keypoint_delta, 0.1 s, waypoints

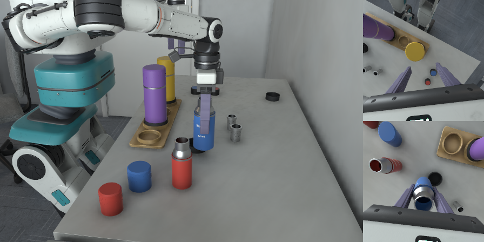R 65 391 806, 0 100 -1, 6 1 100, 60. L -22 277 1253, -1 100 0, -44 0 90, 84. Base. Camera 501, 0 43 90, 100 0 0

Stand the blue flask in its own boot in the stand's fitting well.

R482504549512500513488499492 L546582554498500499503500502 B500500499
